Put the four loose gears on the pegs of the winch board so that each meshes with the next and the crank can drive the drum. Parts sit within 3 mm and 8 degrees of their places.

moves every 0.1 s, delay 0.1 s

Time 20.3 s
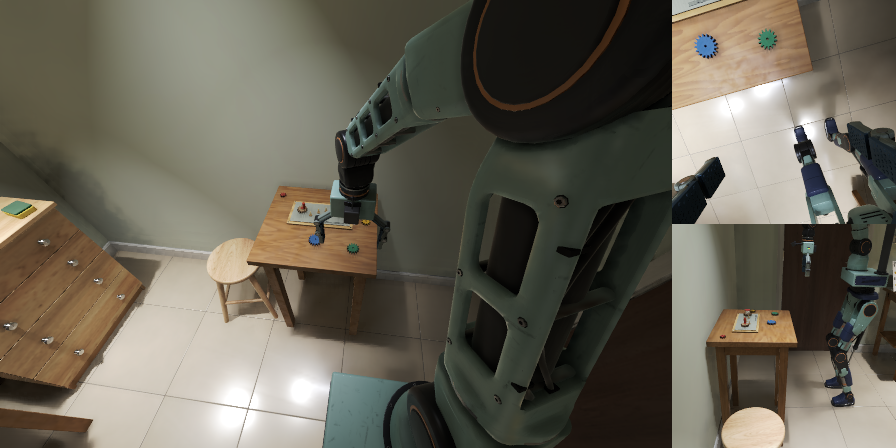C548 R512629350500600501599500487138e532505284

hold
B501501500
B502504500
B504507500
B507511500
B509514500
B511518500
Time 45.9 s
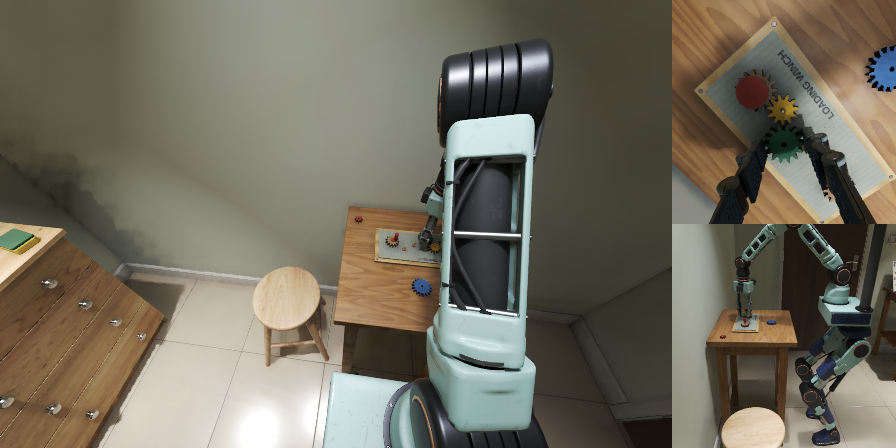C548 R573651376501600500447501415046e540526317

R501507498
R501506499
R501506498
R501506498
R501506498
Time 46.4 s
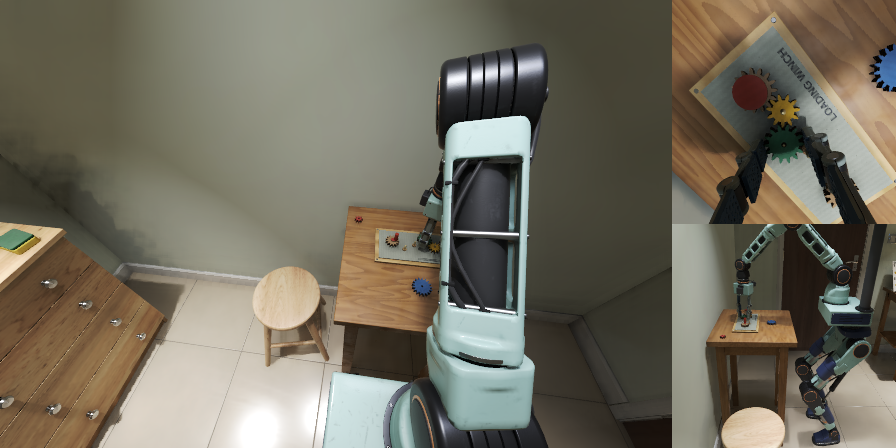C548 R573654376501600500447501415046e541527318

R501505498
R501504499
hold
hold
R500500500500500500500
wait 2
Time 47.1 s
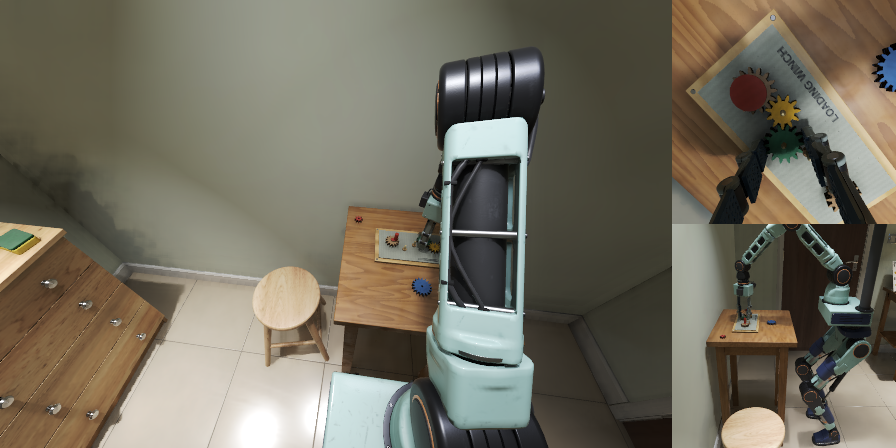C548 R573655376501600500447500415046e541528319

hold
R500500500500500500515
R500500500500500500510
hold
hold
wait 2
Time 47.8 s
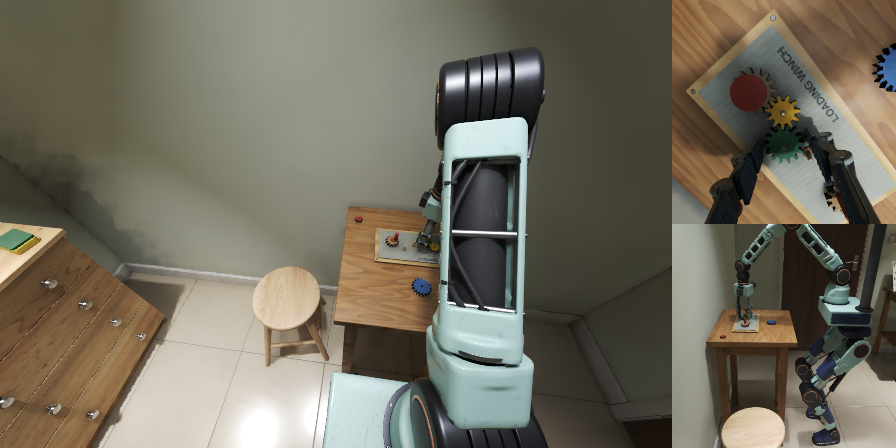C548 R573655376501600500447500415056e541528319

hold
R500494500
R500488499500499500500
R500479501500497500500
R498474504499494500500
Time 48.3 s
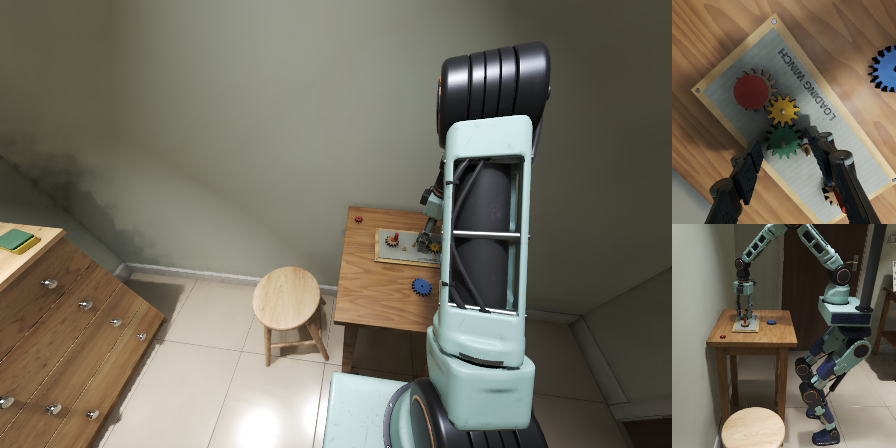C548 R573650376501600500449500414056e540525316

R492477508499490500500
R487485510499487500503
R481492512499486500500
R477495514500486500492
R473497515500486500500
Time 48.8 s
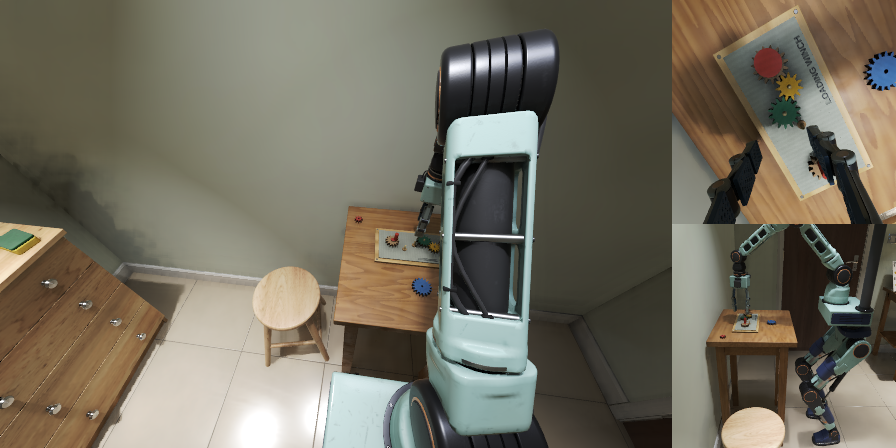C548 R566642381501600499470499405059e538524315

R471497517500486500491
R472498517500486500500
R472499517500486500500
R473499517501487500489
R473501517500488501495
